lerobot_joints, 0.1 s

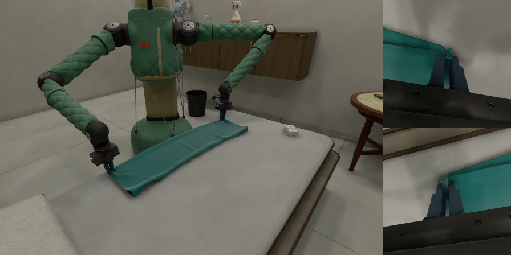R joints 63 32 -84 79 74 -77 2, 838 -149 17, -6 5 -100, -71 70 8, 7. L joints 48 93 -104 136 43 -48 93, 301 458 18, 5 -7 -100, -56 83 -8, 10. Torso joints 375. Camera 1639 199 614, -90 3 -44, 4 100 -2
{"right_j1.pos": 63.4, "right_j2.pos": 32.2, "right_j3.pos": -84.3, "right_j4.pos": 79.2, "right_j5.pos": 74.1, "right_j6.pos": -77.3, "right_j7.pos": 1.7, "right_grip.pos": 7, "left_j1.pos": 47.8, "left_j2.pos": 93.2, "left_j3.pos": -104.1, "left_j4.pos": 136.2, "left_j5.pos": 43.2, "left_j6.pos": -48.3, "left_j7.pos": 93.4, "left_grip.pos": 9, "t1.pos": 374.6}

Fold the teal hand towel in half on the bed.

{"right_j1.pos": 63.4, "right_j2.pos": 32.2, "right_j3.pos": -84.5, "right_j4.pos": 79.1, "right_j5.pos": 73.5, "right_j6.pos": -77.2, "right_j7.pos": 1.9, "right_grip.pos": 5, "left_j1.pos": 47.8, "left_j2.pos": 93.0, "left_j3.pos": -104.1, "left_j4.pos": 136.0, "left_j5.pos": 43.7, "left_j6.pos": -49.3, "left_j7.pos": 93.2, "left_grip.pos": 4, "t1.pos": 374.2}
